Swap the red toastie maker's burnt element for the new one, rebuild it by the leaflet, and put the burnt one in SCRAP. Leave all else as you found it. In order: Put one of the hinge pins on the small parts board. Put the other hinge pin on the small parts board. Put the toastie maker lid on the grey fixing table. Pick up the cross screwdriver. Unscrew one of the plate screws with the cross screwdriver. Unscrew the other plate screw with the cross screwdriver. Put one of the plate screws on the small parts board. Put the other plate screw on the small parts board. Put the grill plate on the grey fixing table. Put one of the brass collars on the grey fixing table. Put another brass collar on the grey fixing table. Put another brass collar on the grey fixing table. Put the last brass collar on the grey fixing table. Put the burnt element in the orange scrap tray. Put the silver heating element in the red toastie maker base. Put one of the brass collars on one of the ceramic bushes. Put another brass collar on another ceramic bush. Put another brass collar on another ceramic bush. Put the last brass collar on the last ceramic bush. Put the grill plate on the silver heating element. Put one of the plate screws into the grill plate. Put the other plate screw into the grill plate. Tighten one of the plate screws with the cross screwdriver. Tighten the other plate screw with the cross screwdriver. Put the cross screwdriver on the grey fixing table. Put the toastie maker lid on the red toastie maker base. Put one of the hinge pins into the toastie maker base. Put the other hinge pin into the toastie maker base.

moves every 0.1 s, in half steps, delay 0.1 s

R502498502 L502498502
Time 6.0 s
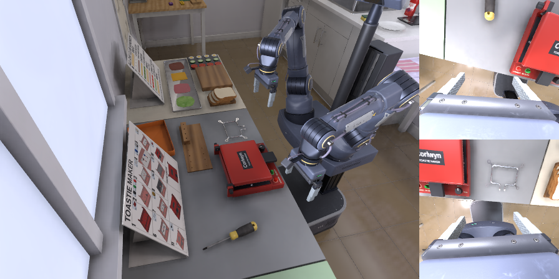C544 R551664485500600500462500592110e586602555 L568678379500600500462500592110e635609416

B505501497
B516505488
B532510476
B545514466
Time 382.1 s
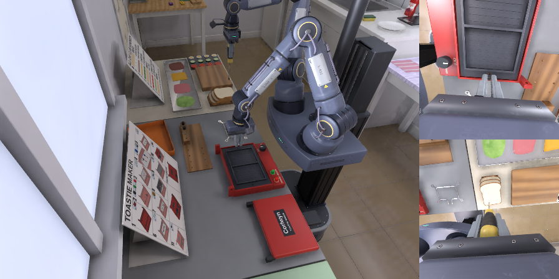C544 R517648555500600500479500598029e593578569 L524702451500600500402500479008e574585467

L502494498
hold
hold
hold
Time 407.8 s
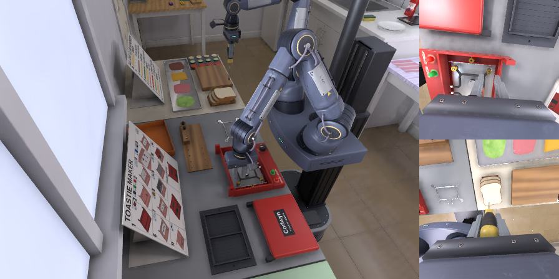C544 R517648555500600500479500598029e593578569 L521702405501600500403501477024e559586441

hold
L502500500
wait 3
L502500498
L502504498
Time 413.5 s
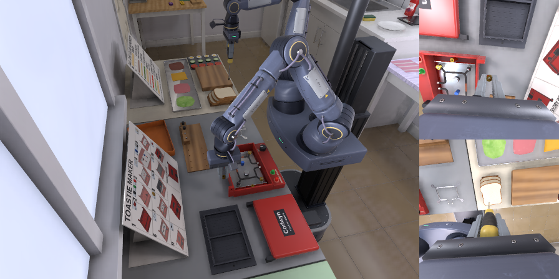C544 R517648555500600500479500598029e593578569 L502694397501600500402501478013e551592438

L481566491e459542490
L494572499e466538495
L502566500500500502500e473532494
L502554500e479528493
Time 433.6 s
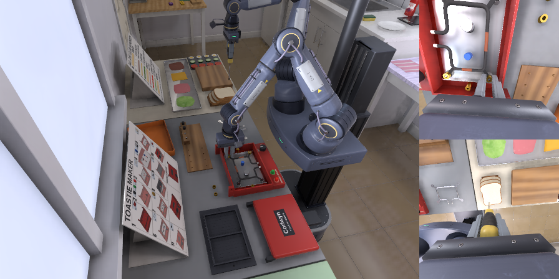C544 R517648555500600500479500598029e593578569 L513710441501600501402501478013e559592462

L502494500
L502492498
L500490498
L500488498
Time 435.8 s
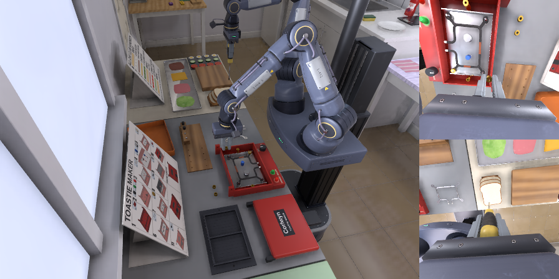C544 R517648555500600500479500598029e593578569 L507692432500600500402500478013e565586458

L459498430
L461502434
L460506436e455528472
L467526447
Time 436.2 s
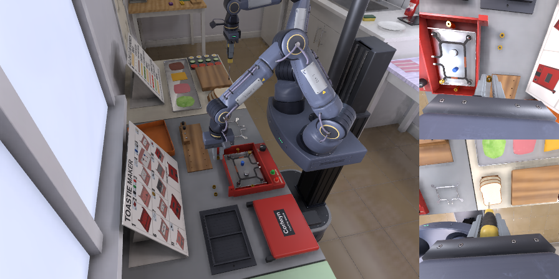C544 R517648555500600500479500598029e593578569 L499693419500600500402500478013e556590450

L476546458
L487564476
L495570491
L502568500
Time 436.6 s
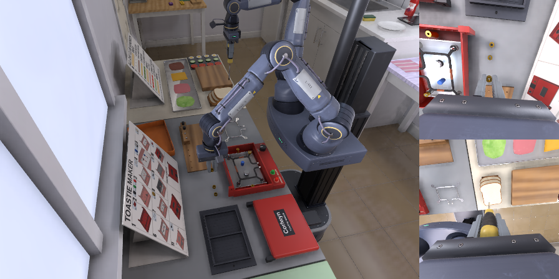C544 R517648555500600500479500598029e593578569 L495705413500600500402500478013e547598447

L502560500
L502542500
L502526500
hold
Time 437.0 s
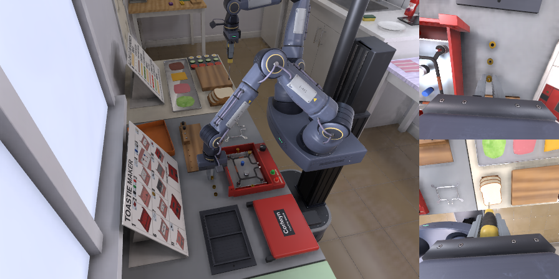C544 R517648555500600500479500598029e593578569 L495715413500600500402500478013e543603446

L502502498
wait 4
L502500498
L502502498
L502504498
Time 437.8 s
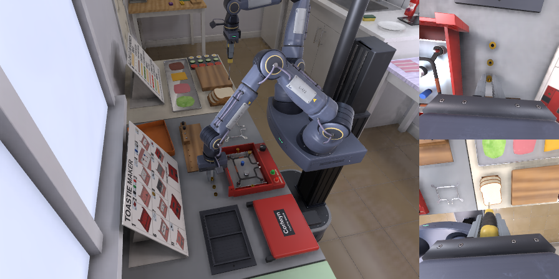C544 R517648555500600500479500598029e593578569 L495715413500600500402500478013e543603445

L502506498
L502506498
L500506498
L500504498
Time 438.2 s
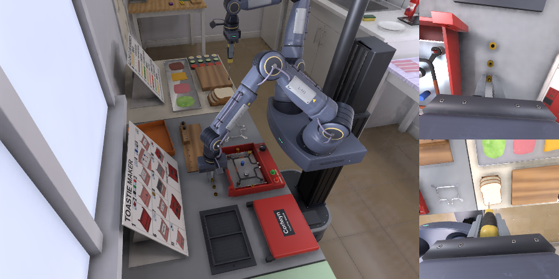C544 R517648555500600500479500598029e593578569 L495717413500600500402500478013e542604445

L502502498
L502498498
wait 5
L502500500500500500515
L502500500500500500511
hold
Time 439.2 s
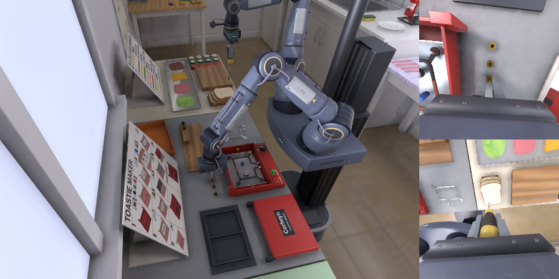C544 R517648555500600500479500598029e593578569 L495717413500600500402500478014e542604445

hold
hold
L502498498
hold
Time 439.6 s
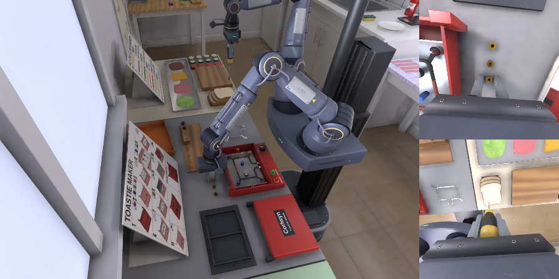C544 R517648555500600500479500598029e593578569 L495717413500600500402500478024e542604445

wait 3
L502490500
L502480500
L502460500
L502444498
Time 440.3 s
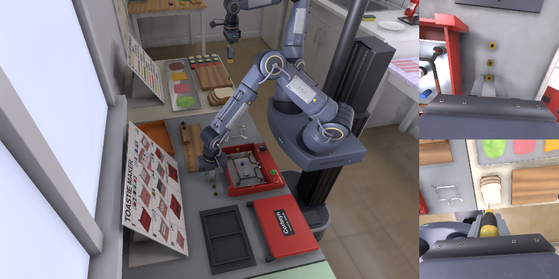C544 R517648555500600500479500598029e593578569 L495713413500600500402500478024e544602445

L501428496
L503422496
L515422506
L531434521
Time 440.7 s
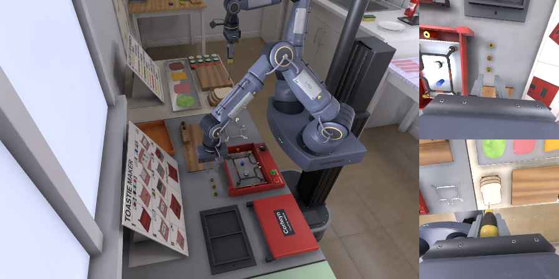C544 R517648555500600500479500598029e593578569 L496698413500600500402500478024e551594446

L550458535
L560480547
L564496551
L563500553
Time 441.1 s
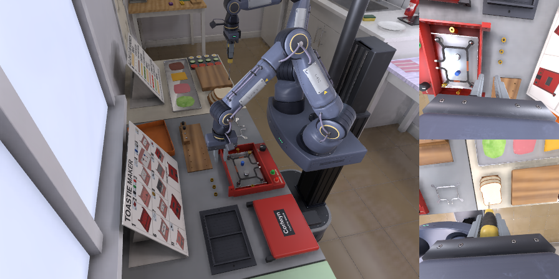C544 R517648555500600500479500598029e593578569 L507692422500600500402500478024e562586451

L563500553e548480533
L566500552e550480533
L568500552
L568500552
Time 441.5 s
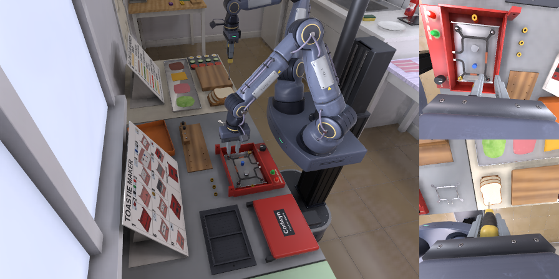C544 R517648555500600500479500598029e593578569 L519693433500600500402500478024e573581458

L568498552
L568500552
L564512549
L555528542
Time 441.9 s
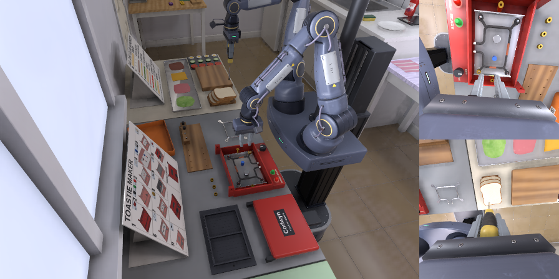C544 R517648555500600500479500598029e593578569 L533693444500600500402500478024e584578462

L535544527
L515552510
L504542499
L503526496
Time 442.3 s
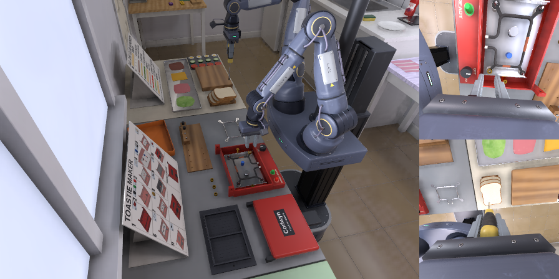C544 R517648555500600500479500598029e593578569 L537703447500600499402500478024e580581464

L502512498
hold
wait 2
L502500498
L502502498
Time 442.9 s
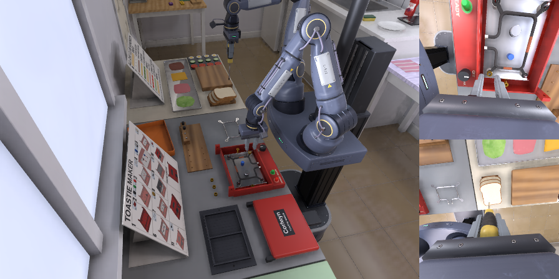C544 R517648555500600500479500598029e593578569 L537705447500600500402500478024e578581464

L503504496
L503508496
L501510496
L501510496
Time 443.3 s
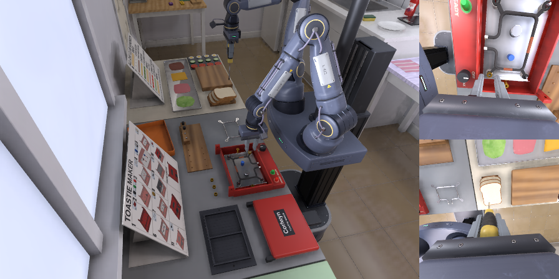C544 R517648555500600500479500598029e593578569 L537706447500600500402500478024e576582464

L501510496
L503512496
L502512498
L502512500
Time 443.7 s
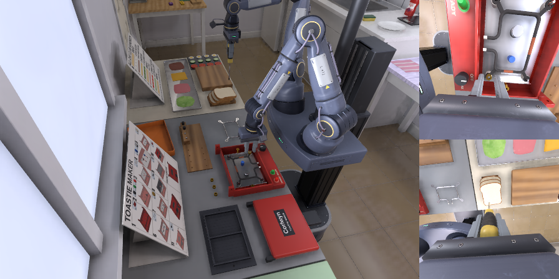C544 R517648555500600500479500598029e593578569 L537709446500600500402500478024e574583463

L502510500
L502508498
hold
L502502498
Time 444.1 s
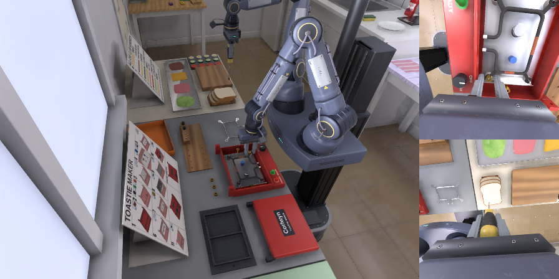C544 R517648555500600500479500598029e593578569 L537711447500600500402500478024e572584463

hold
L502500498
hold
L502500498502500500476
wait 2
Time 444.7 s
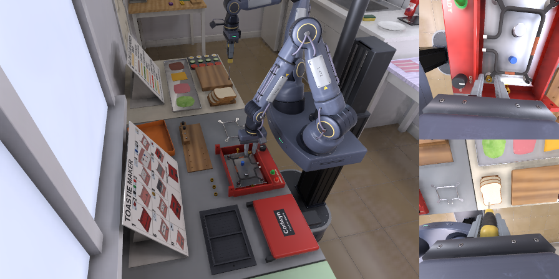C544 R517648555500600500479500598029e593578569 L537711447500600500402500478022e571584462

hold
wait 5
L502496498
hold
L502494498
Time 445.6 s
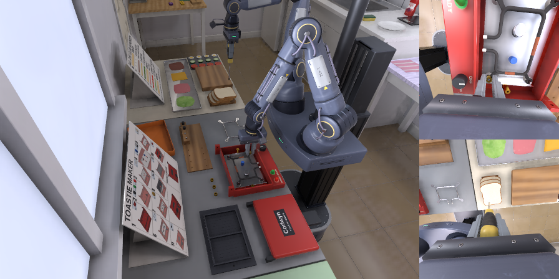C544 R517648555500600500479500598029e593578569 L537711446500600500402500478013e572584462

L502492498
L502488500
L502488500
L502490498
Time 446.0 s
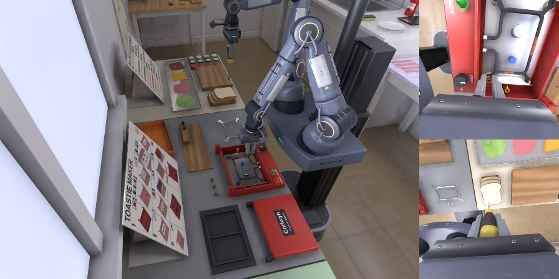C544 R517648555500600500479500598029e593578569 L537709447500600500402500478013e574583462

L502492498
L502492498
L500492500
L500494498
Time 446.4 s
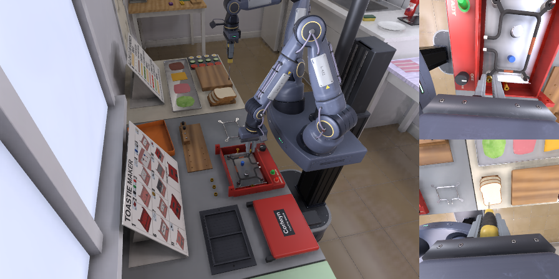C544 R517648555500600500479500598029e593578569 L537707447500600500402500478013e575582462

L502496498
hold
hold
L502492498
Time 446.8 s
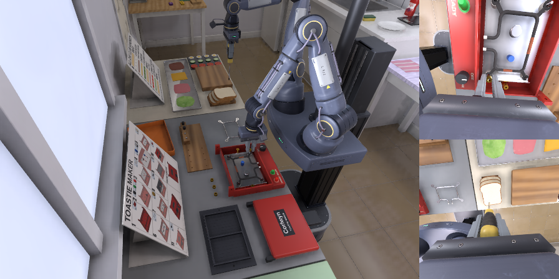C544 R517648555500600500479500598029e593578569 L537707447500600500402500478013e575582463

L502480498
L502462498498500500500
L498450498
L485442492
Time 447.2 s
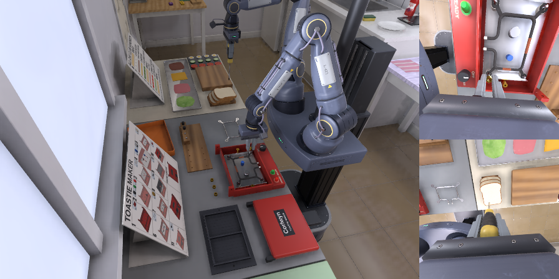C544 R517648555500600500479500598029e593578569 L537702446500600500402500478013e582580463

L468444481
L450462471e484506498
L438484463e456516498
L433498460e443520492
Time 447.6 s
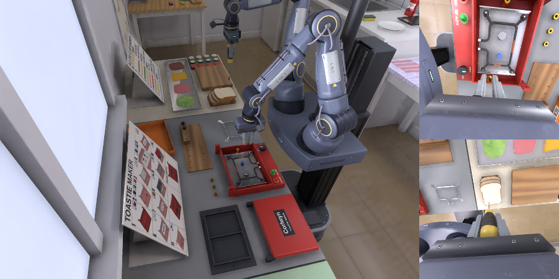C544 R517648555500600500479500598029e593578569 L529692443501600500402500478013e580580462

L435500459500500500500e442520482
L435500459
L433498458
L433498460
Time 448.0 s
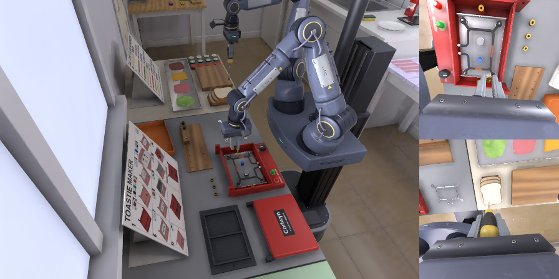C544 R517648555500600500479500598029e593578569 L515692434501600499402501478013e568584458

L435500461
L435502459
L437506459
L446524466
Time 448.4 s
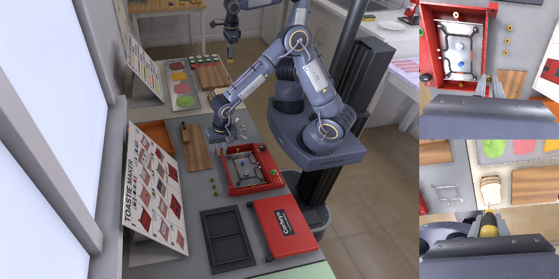C544 R517648555500600500479500598029e593578569 L501693426501600499402501478013e557590454

L459546474
L478564485
L493570495
L500566500
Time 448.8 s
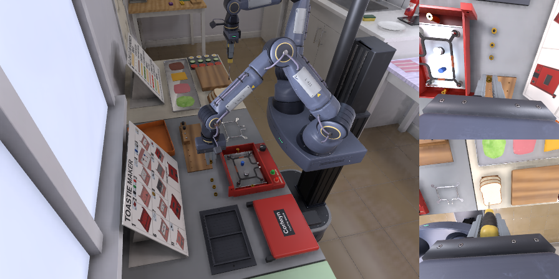C544 R517648555500600500479500598029e593578569 L493703422501600499402501478013e548598451

L502558498
L502542498
L502526498
hold
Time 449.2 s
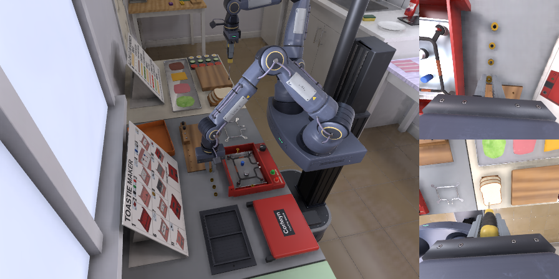C544 R517648555500600500479500598029e593578569 L493714422501600499402501478013e544603450

hold
hold
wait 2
L500500498
L500502498
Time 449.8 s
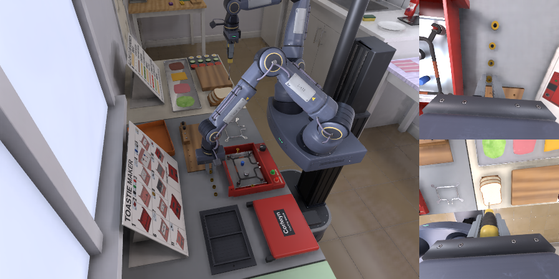C544 R517648555500600500479500598029e593578569 L493715422501600499402501478013e544603450

L502504500
L502504500
L500504498
L500506498
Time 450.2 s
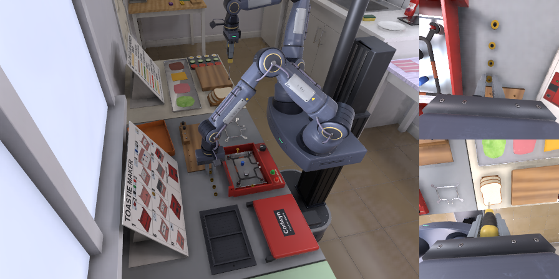C544 R517648555500600500479500598029e593578569 L493716422501600499402501478013e543604450

L500506500
L502506500
L502504500
L502504498e495506503
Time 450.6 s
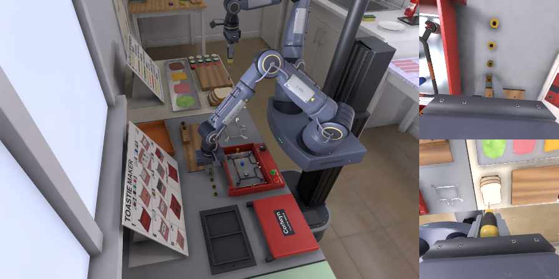C544 R517648555500600500479500598029e593578569 L493717422501600499402501478013e543605450

L500504498e497506504
L502498498e500500498
hold
hold
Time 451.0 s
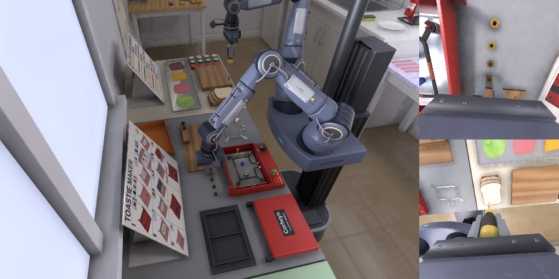C544 R517648555500600500479500598029e593578569 L493717422501600499402501478013e543605450

hold
hold
hold
L502500500500500500515
L502500500500500500511
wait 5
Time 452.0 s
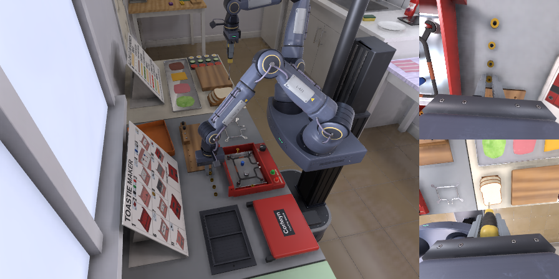C544 R517648555500600500479500598029e593578569 L493717422501600499402501478013e543605450

hold
hold
L502498498
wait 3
L502484498502500502500
L502470500
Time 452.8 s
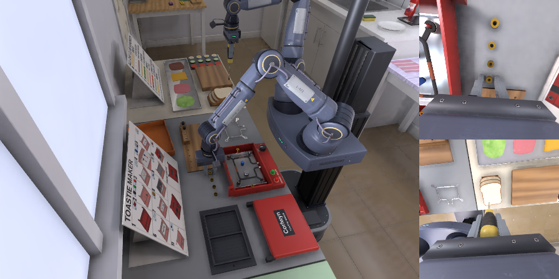C544 R517648555500600500479500598029e593578569 L493717422501600499402501478024e543604450

L502464500
L504468501
L502478498
hold
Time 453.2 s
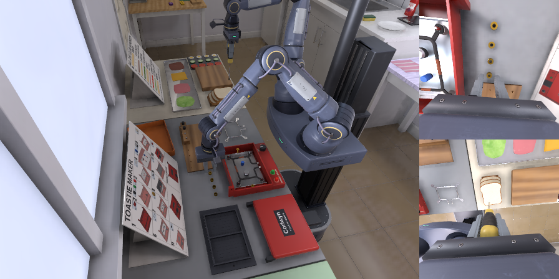C544 R517648555500600500479500598029e593578569 L493710422500600500402500478024e546600450

hold
hold
L502490498500500500518
L502478498
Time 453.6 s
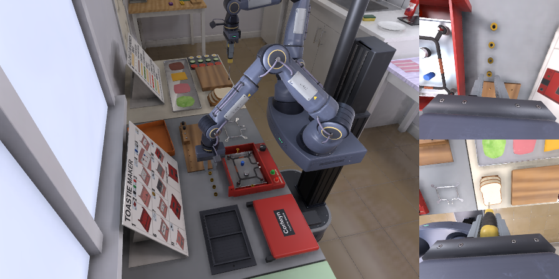C544 R517648555500600500479500598029e593578569 L493710422500600500402500478024e546600450

L500462498
L502450498
L510436499
L518434500500504500500
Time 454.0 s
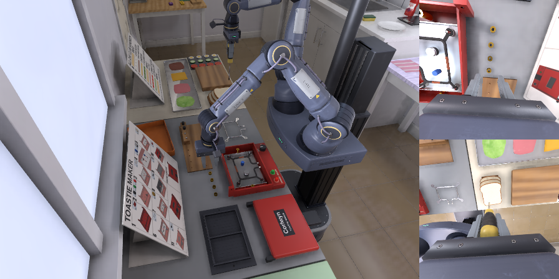C544 R517648555500600500479500598029e593578569 L493700422500600500402500478042e551595450

L524450501498514502500
L524474501496524501500
L526488502495530503500
L530492502495532503500
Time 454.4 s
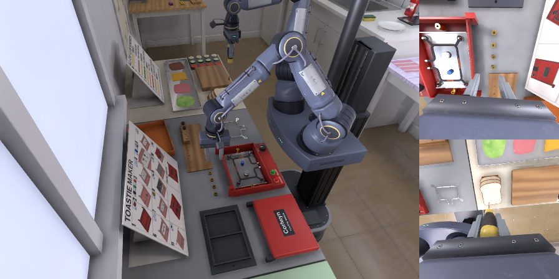C544 R517648555500600500479500598029e593578569 L498693422498600498400498493042e558589450

L534496503495532503500
L536500503495532503500
L536500503495532503500
L536500503494532503500
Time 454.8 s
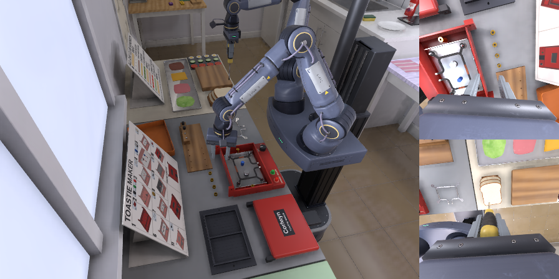C544 R517648555500600500479500598029e593578569 L505693423495600495401496516042e564584448

L536498505494532503500
L538500505496532501500
L538500503496530501500
L536500501495530503500
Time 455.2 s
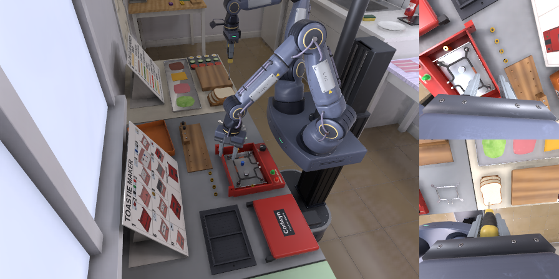C544 R517648555500600500479500598029e593578569 L512693424492599493407495537042e570580447

L536498503495532503500
L536498503495532503500
L536498503494530503500
L536500505494530503500
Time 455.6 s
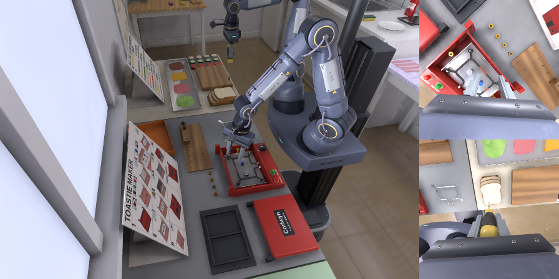C544 R517648555500600500479500598029e593578569 L519693425487599492418494557042e577576444

L538500505495532503500
L538498505495532503500
L538498503495530503500
L538498503495530503500
